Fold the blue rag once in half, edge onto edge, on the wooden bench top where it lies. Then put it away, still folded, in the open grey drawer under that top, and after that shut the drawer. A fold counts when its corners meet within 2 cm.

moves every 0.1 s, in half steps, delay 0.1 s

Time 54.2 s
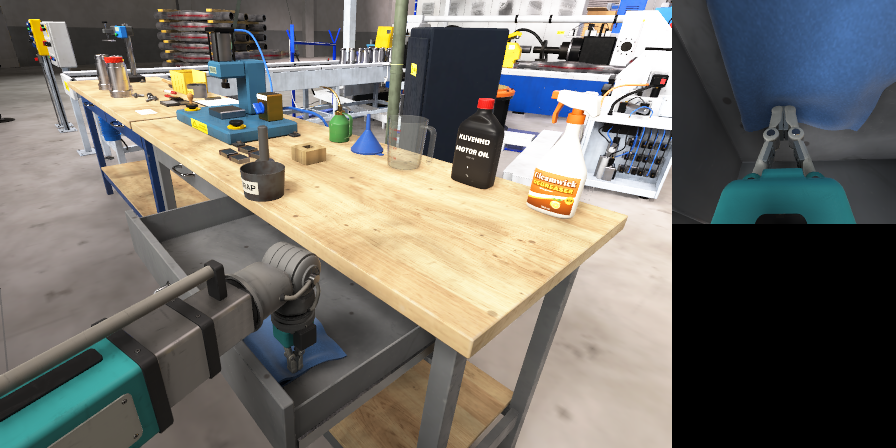C527 R484628373500600500577500563000e469580354

R500492500e500492500
R500480500e500480500
R500466500e500466500
R500454500e500460500
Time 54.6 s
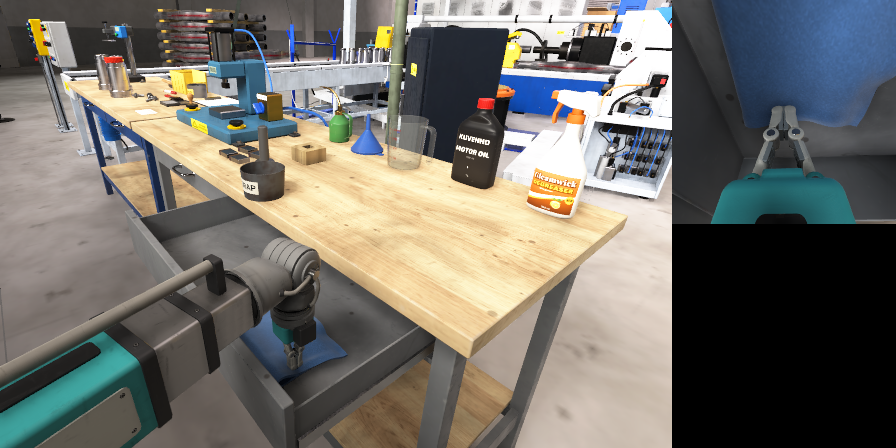C527 R484626373500600500577500563000e469578354

R500444500e500454500
R500440500e500456500
R500440500e500456500
R500442500e500456500
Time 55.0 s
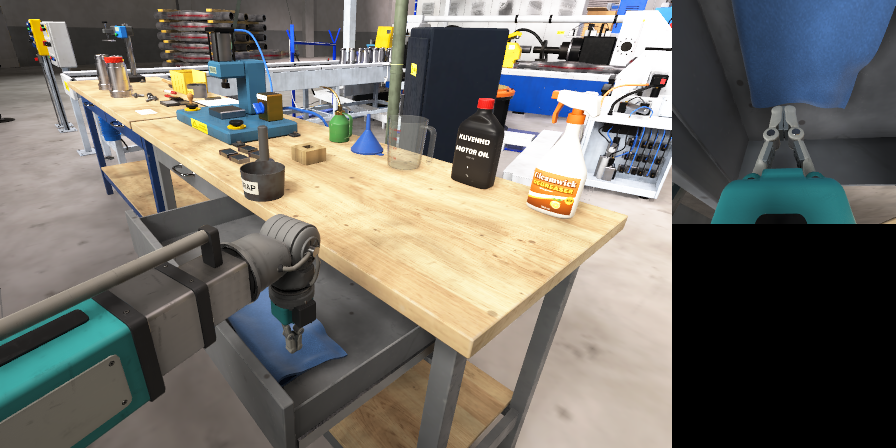C527 R484616373500600500577500563000e469568354

R500442500e500456500
R500442500e500456500
R500442500e500456500
R500444500e500456500
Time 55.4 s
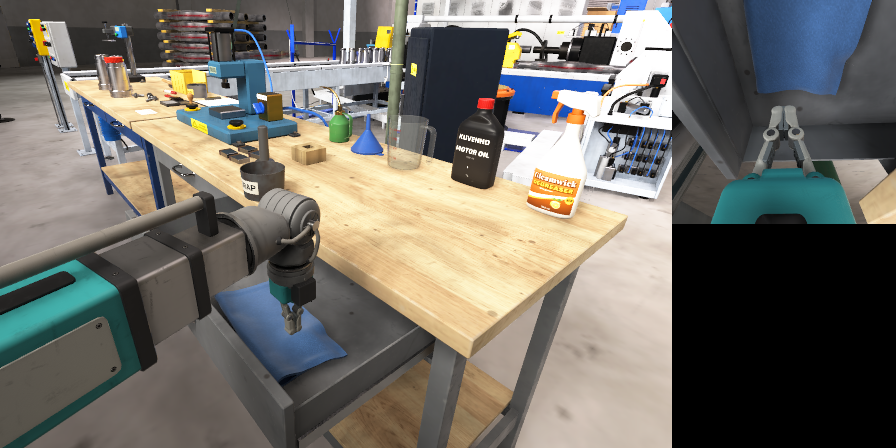C527 R484606373500600500577500563000e469558354

R500444500e500456500
R500450500e500456500
R500462500e500462500
R500482500
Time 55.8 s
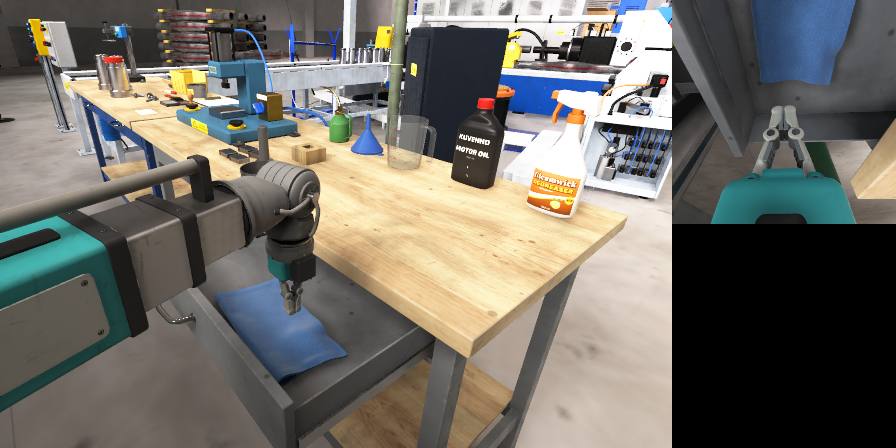C527 R484596373500600500577500563000e469548354

hold
hold
hold
hold
R507498504502518501526
